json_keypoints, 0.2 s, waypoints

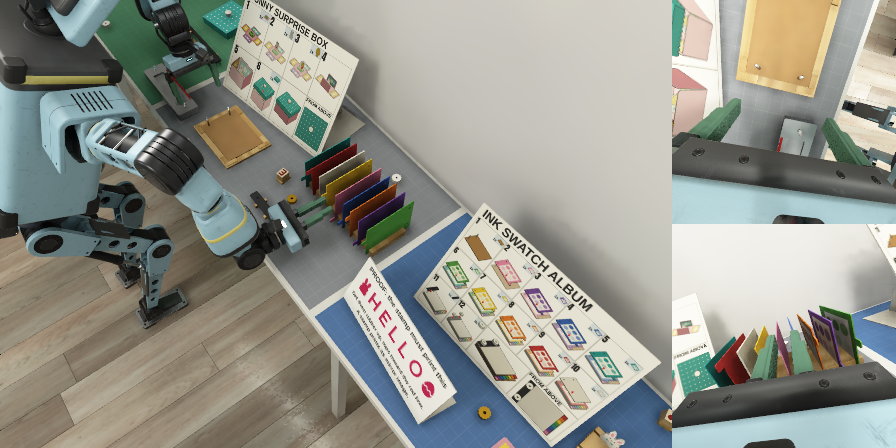R 422 -648 124, 99 -11 10, -10 -99 -11, 18. L 391 -99 90, 0 -25 -97, -100 1 0, 110. Base. Camera 7 -1226 1168, 33 42 -84, 79 -61 0
{"right": {"points": [303.2, -634.3, 111.4, 423.8, -629.1, 125.7, 419.8, -667.1, 121.4]}, "left": {"points": [391.0, -68.8, 206.2, 325.7, -98.7, 90.1, 455.7, -99.7, 90.0]}, "base": [0.0, 0.0, 0.000]}

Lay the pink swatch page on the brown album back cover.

{"right": {"points": [288.2, -630.9, 90.7, 408.2, -611.9, 90.6, 408.1, -650.4, 90.5]}, "left": {"points": [392.2, -72.8, 180.6, 327.0, -103.8, 64.7, 457.0, -103.4, 64.4]}}
